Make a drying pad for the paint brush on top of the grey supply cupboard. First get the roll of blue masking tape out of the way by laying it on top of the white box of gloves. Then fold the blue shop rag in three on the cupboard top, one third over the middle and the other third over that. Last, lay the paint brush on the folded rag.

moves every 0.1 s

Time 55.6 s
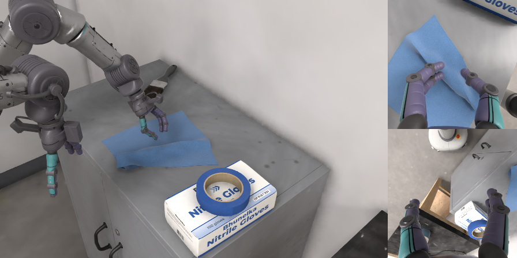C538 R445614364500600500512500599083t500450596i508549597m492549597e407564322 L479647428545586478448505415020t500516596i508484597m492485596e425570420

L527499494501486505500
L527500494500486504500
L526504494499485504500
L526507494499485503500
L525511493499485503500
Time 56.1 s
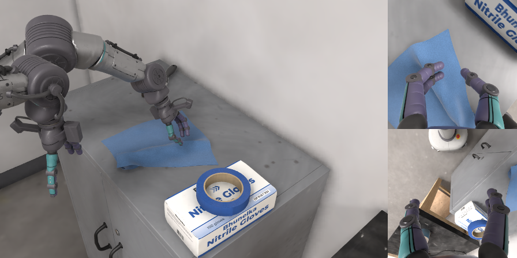C538 R445614364500600500512500599083t500450596i508549597m492549597e407564322 L494649425543590490472502404021t500516596i508484597m492485597e434579407

L525513492500485503500
L526515492500485503500
L527517493499485502500
L528518494499485502500
L528517494499486502500
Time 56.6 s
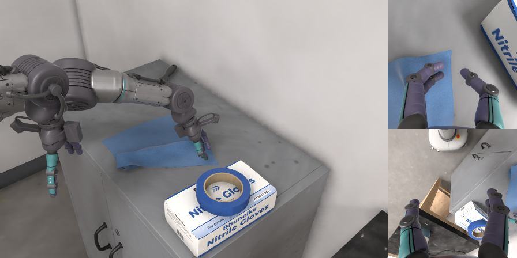C538 R445614364500600500512500599083t500450596i508549597m492549597e407564322 L508658421539592500499500400021t500516596i508484597m492485597e442597401

L523514495499489502500
L516510496500492501500
L508505498500495501500
hold
hold
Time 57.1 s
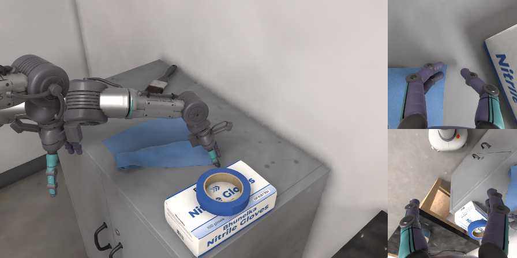C538 R445614364500600500512500599083t500450596i508549597m492549597e407564322 L514662420537593503509500400021t500516596i508484597m492485597e445609405

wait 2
L500500500
L501501499502500500500
L501503499504499500500
L501503500505499500500
L502503500504499500500
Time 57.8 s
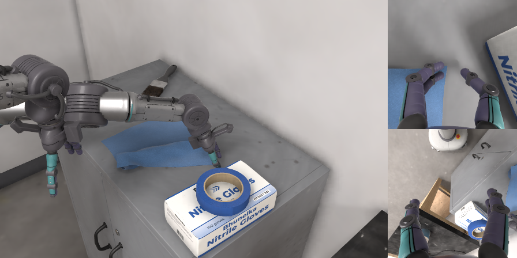C538 R445614364500600500512500599083t500450596i508549597m492549597e407564322 L514663420537593508510505401021t500516596i508484597m492485597e445611404

L502503499504499500500
L501504500505499500500
hold
L500502500
L501501501
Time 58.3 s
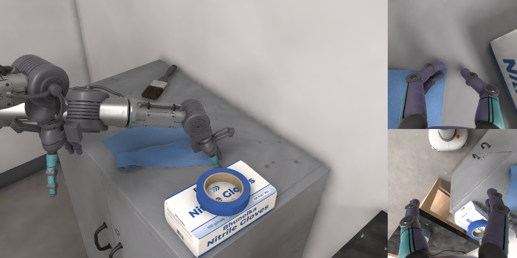C538 R445614364500600500512500599083t500450596i508549597m492549597e407564322 L515665419537592514511510401021t500516596i508484597m492485597e446614404

L501501501
L500502500
L499502500
L499502500
hold
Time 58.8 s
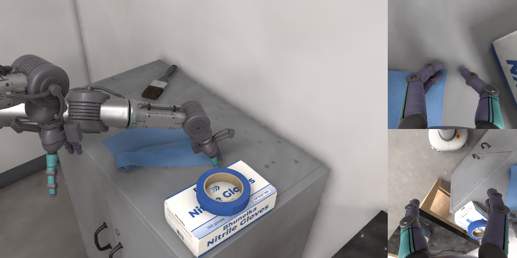C538 R445614364500600500512500599083t500450596i508549597m492549597e407564322 L515666420537592514511510401021t500516596i508484597m492485597e446615405

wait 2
L500501500
hold
L500502500
hold
L500502501t500501500
hold
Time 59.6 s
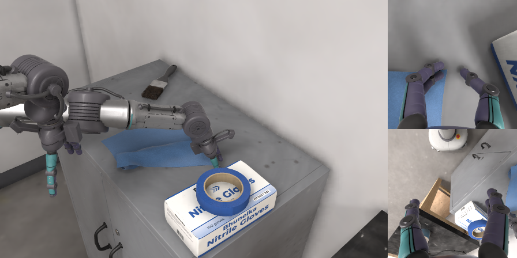C538 R444614364500600500512500599083t500450596i508549597m492549597e407564322 L515666420537592513511510401020t500516595i508484597m492484596e446615405

hold
Lt500502501
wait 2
Lt500498500i500503500m500503500
Lt500496500i500505500m500504500
hold
Lt500496500i500505500m500504500
Lt500496500i500505500m500504500
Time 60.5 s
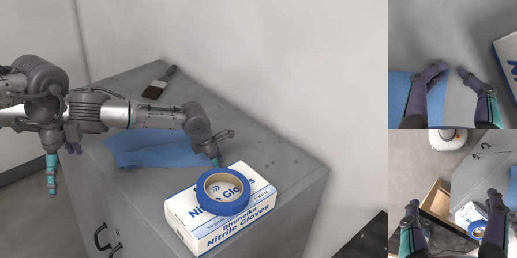C538 R444614364500600500512500599083t500450596i508549597m492549597e407564322 L515666420537592514511510401012t500512596i508489597m492487596e446615405

L500502500t500496500i500505500
Lt500496500i500505500m500504500
Lt500496501i500505500m500504501
Lt500496501i500505500
Lt500495500i500505500m500504501
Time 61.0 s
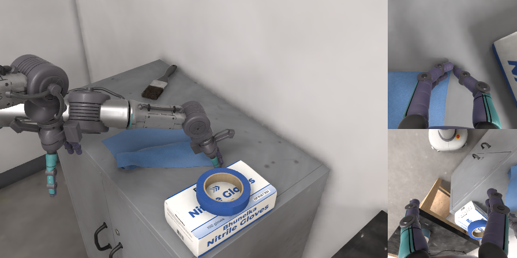C538 R444614364500600500512500599083t500450596i508549597m492549597e407564322 L515666420537592514511511401002t500506597i508496597m492490597e446615405

Lt500494500i500505500m500505500
Lt500494500i500505500m500505500
Lt500494500i500505500m500506500
Lt500495499i500505499
Lm500505500
Lm500505500
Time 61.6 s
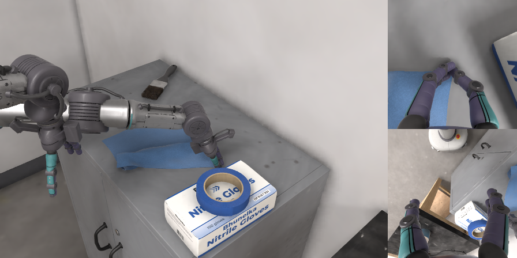C538 R444614364500600500512500599083t500450596i508549597m492549597e407564322 L515666420537592514511511401000t500501597i508498599m492494597e446615405

Lm500505500
L500502499m500505500
Lm500506500
Lm500506500
Lm500506500
Lt500494497i500507497m500504498
Lt500488493i500512494m500508495
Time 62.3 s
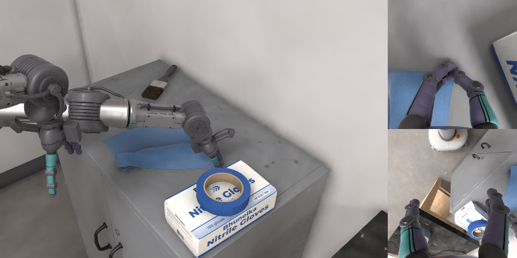C538 R444614364500600500512500599083t500450596i508549597m492549597e407564322 L515666420537592514511511401000t500501597i508499598m492497597e446615405

Lt500482489i500516491m500513493
Lt500481488i500516490m500513493
Lt500484489
Lt500489492i500509495
Li500507496m500506497
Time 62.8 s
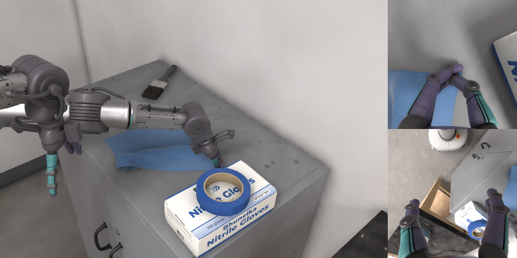C538 R445614364500600500512500599083t500450596i508549597m492549597e407564322 L515666420537592514511510401000t500491592i508508594m492504593e446615405

Lt500492494
hold
hold
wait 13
L500497501
L499494502
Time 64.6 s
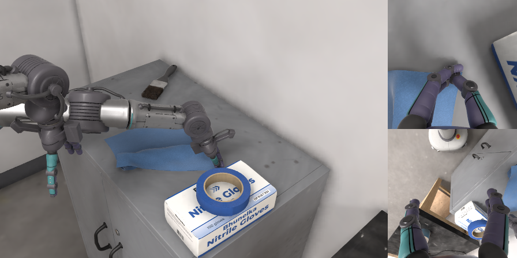C538 R445614364500600500512500599083t500450596i508549597m492549597e407564322 L515666420537592514511510401000t500490592i508508594m492504594e446615405

L499490503
L499487504
L499486506500501500500
L498486508500502500500t500512504i500491503m500494503
L499486509500502500500
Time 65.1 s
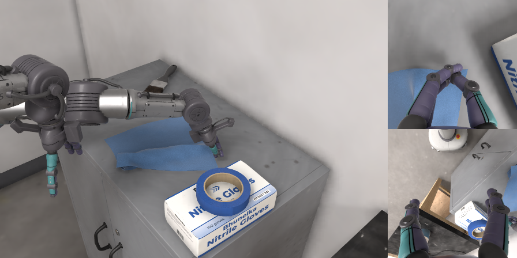C538 R445614364500600500512500599083t500450596i508549597m492549597e407564322 L515659423537592513509510401000t500494593i508506595m492503595e446610405

L499488510
L499491509500501500500m500496502
L500494506
L500497503500501500500
hold
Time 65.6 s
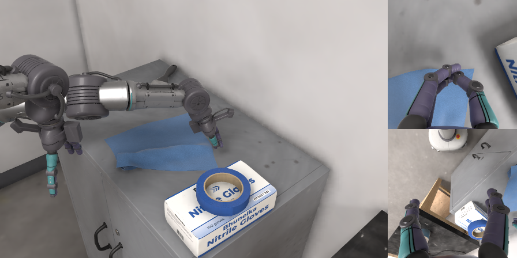C538 R445614364500600500512500599083t500450596i508549597m492549597e407564322 L515656426537592512508510401000t500495592i508505594m492503595e445608408

hold
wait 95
R500500500 L499499500t500506503
R500503501502502499500t500504500i500496500m500496500 L494496498501500501500t500509504i500490503m500492503
R500508501505504498500t500507500i500493500m500493500 L487493496502500502500t500522506i500476505m500478504
R501513501508505497500t500510500i500490500m500490500 L479490494502501504500t500533505i500467504m500465503
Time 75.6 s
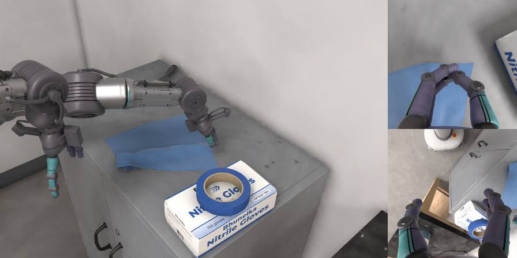C538 R445616364502600503515496599080t500454596i508545597m492545597e407564321 L512654426536592513507512401000t500497593i508502595m492502595e445604404

R502517502510507496500t500511500i500490500m500490500 L473489493503502505500t500536504i500465503m500466503
R503518502511508495500t500509500i500489500m500489500 L471490493504502506500t500528500i500473499m500474499
R502517500511508495500t500507500i500489500m500489500 L471490494504501506500t500515498
R502517500511508495500t500505500i500489500m500489500 L471491495504501506500
R502518501511508495500t500505500i500489500m500489500 L470492497504501506500e486479486
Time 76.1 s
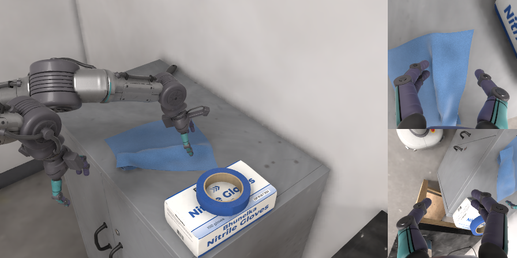C538 R447626365513596523528474592050t500467597i508528597m492528597e407564316 L495649422526595519503519402060t500536596i508465597m492465597e438591392

R502519502511508495500t500506500i500496500m500496500 L470494498504501506500e486478491
R501519502511508495500t500507500i500495500m500495500 L471496499504501506500e486480493
R500519502511508495500t500508500i500496500m500496500 L472498500504501506500e487483494
R500518501511508495500t500499499i500497499m500497499 L471499501503502505500e487484496
R501518501511508495500t500512497i500488497m500488497 L471501502503502505500e487485498
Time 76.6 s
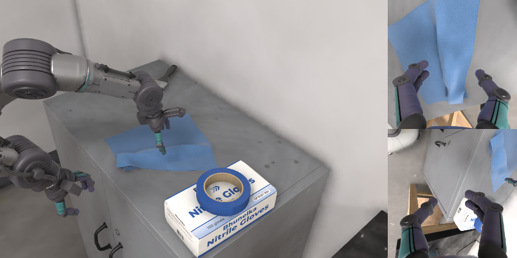C538 R447636366527588539537453580036t500474596i508521597m492521597e407564316 L480647423517595525498526403061t500536596i508464597m492464597e431581388

R502518501511508495500t500503500i500499500m500499500 L472502503503501505500e488487500
R503518501511508495500t500507499i500496499m500496499 L473504504503501505500e490487502
R504518501511508495500t500499501i500504501m500504501 L473506504503501505500e492488505
R503518502511508495500 L472508504503501505500e492489506
R503518502511508495500 L471509504503501505500e493490506
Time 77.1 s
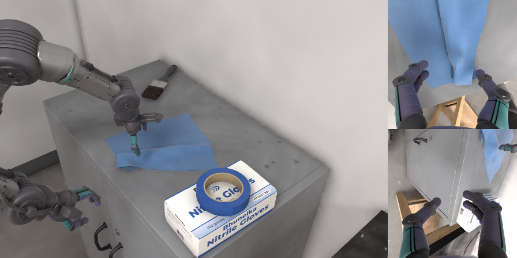C538 R449646367541576550543435563029t500479596i508519597m492519597e410566322 L465651425509595531493531405061t500536596i508464597m492464597e425574389

R502519502511508495500 L472511503502502505500e495493504
R501518502510508495500i500501500m500501500 L474512502502502504500e498497501
R501515502509506495500 L478511503502501504500e499500499
R501510502507505496500 L484509503502501503500e501501500
R501505501 L491505502e501501500
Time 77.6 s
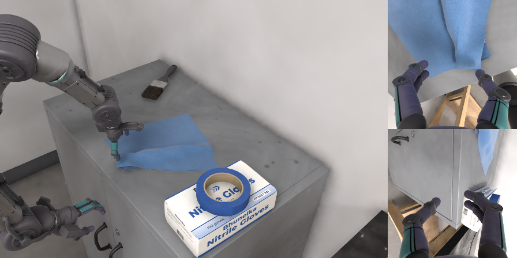C538 R450653368552565556544424547030t500479596i508520597m492520597e417573329 L454656427504594534489534407061t500536596i508464597m492464597e424573390

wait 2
R499500500
L500500500
L500502500
R500500500 L500505501
L501506501
